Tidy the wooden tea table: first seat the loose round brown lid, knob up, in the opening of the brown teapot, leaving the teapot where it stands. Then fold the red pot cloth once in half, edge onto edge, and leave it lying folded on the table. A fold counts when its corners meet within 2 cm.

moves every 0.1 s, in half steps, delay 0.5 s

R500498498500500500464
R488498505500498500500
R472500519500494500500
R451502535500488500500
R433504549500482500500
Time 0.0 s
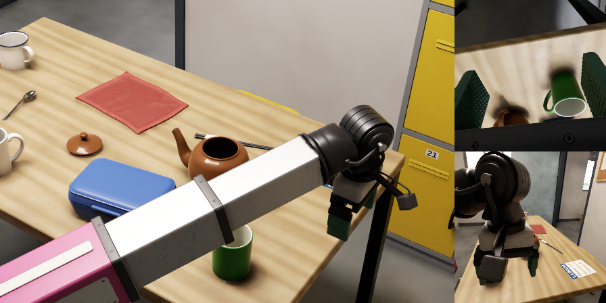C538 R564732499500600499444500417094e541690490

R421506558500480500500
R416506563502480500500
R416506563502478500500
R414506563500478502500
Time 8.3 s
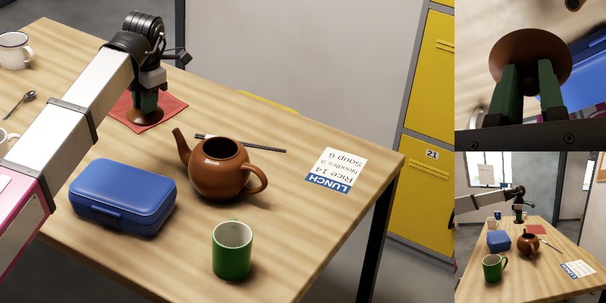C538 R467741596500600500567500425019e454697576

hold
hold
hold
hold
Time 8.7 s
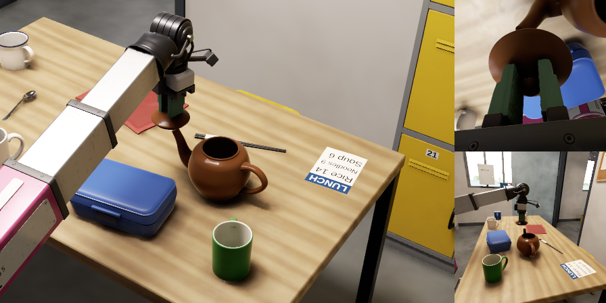C538 R480738590499600500570501428019e468695569

hold
R498496498
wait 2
R500496498
hold
R509498493
R529498485
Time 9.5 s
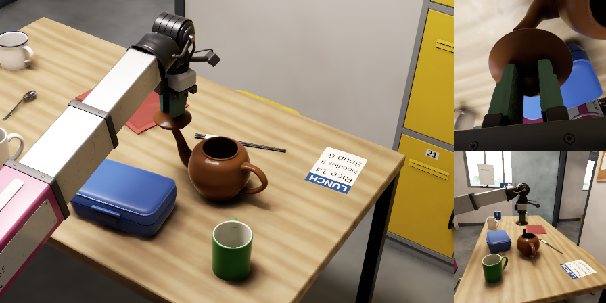C538 R480738590499600500570500428019e467695570

R554498474
R575498464500500498500
R588498459
R590500459
R575510464
R548526475
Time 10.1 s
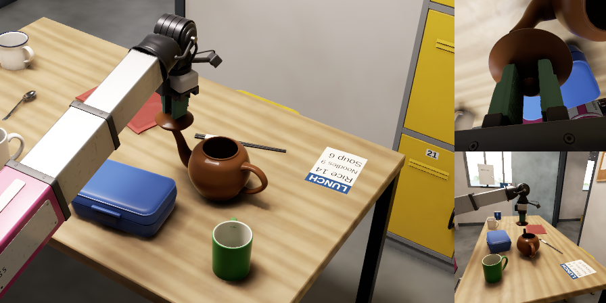C538 R484738589499600500570500428019e473695567

R523534488
R508532495
R502526498
R500520498502500500500
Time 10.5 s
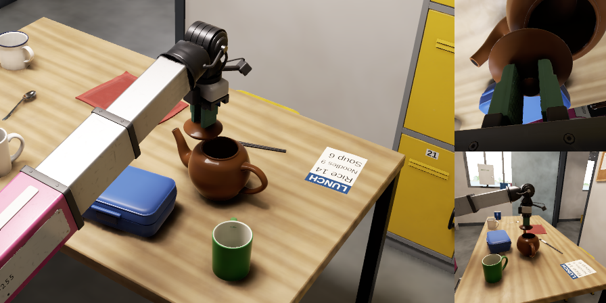C538 R499739582500600500570500428019e485695562

R500512498
hold
hold
R500496498
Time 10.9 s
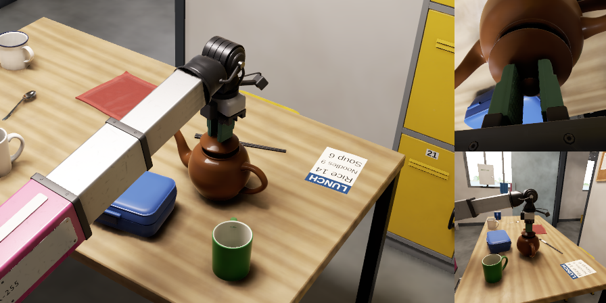C538 R506747578500600499570500428019e491703559

hold
hold
hold
R500496498500500500515
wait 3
R500490498
R500474498
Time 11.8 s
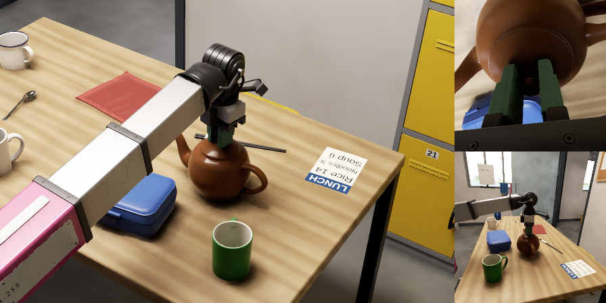C538 R506749578500600500570500428019e490704559

R493464511
R480466536
R466478562500498500500
R458492577
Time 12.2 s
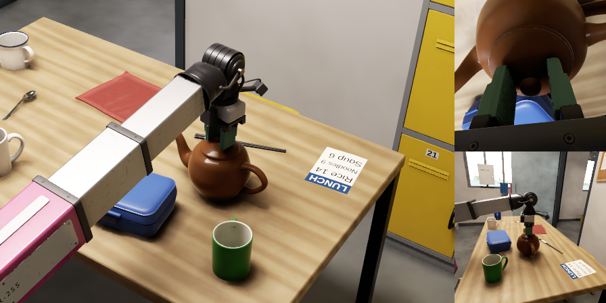C538 R506749578500600500570500428034e490704559

R454502585500498500500
R453506589500498500500
R453506589500496500500
R453510587
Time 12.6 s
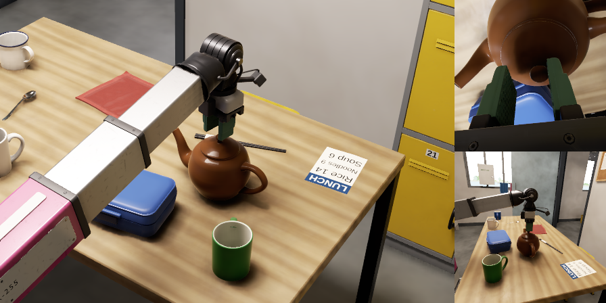C538 R503743584500600500570500428034e487699566

R454518585502498500500
R454528585502498502500
R456534583500496502500
R458540579
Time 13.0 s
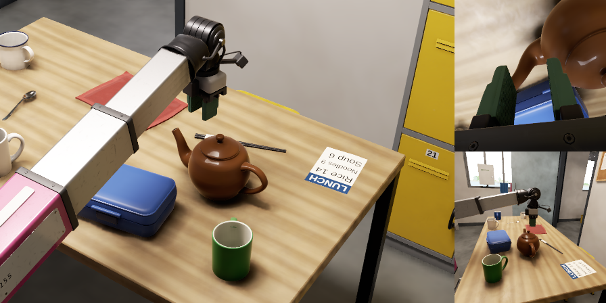C538 R495744600501600500571499429034e481699580

R459548574
R463558570502498500500
R466564562
R475570549500498500500
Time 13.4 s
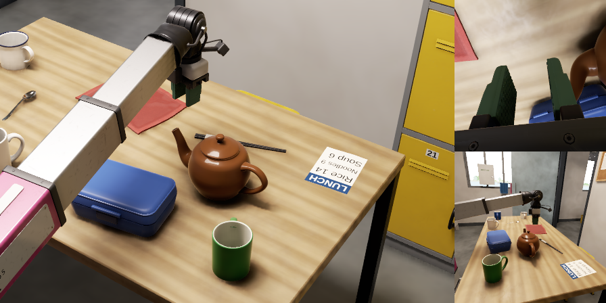C538 R485748619500600500572500431034e473703597

R482564536
R488550523
R493530511
R496512502
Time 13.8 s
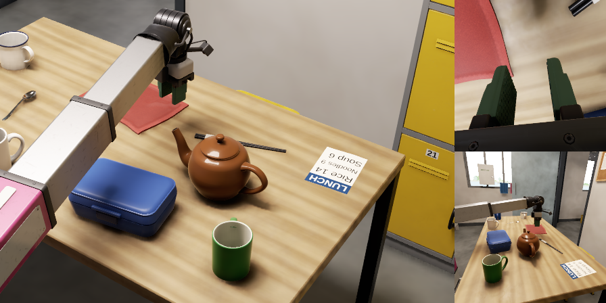C538 R477759636500600500573500432034e466713613

R500500498
hold
hold
hold
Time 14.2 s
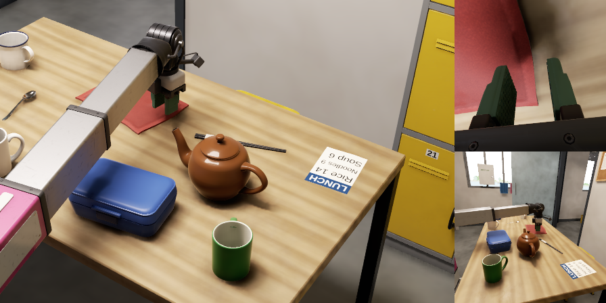C538 R472774645501600499574499433034e462727622

hold
hold
R502494498
hold
R502496498
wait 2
R494504505
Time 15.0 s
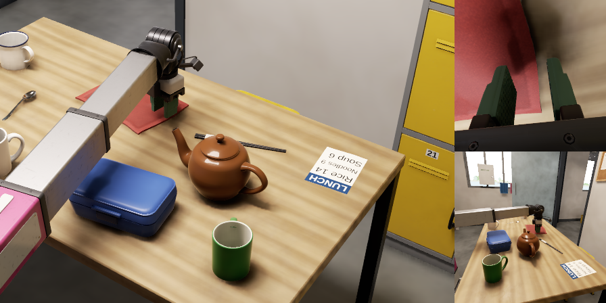C538 R472775645500600500574499433034e462727622

R487514511
R485518514502500502500
R489518509
R494514505
R498508500
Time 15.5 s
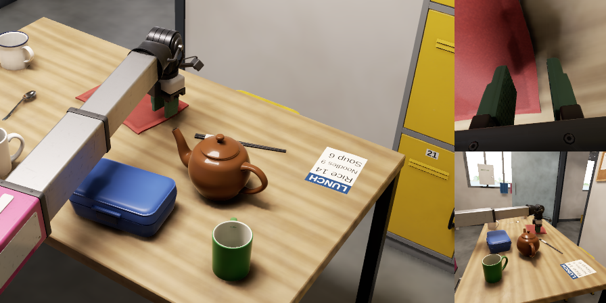C538 R472775645500600500574499433034e462727622

R500502498
R500502498
R500504498
R500502498500500500490
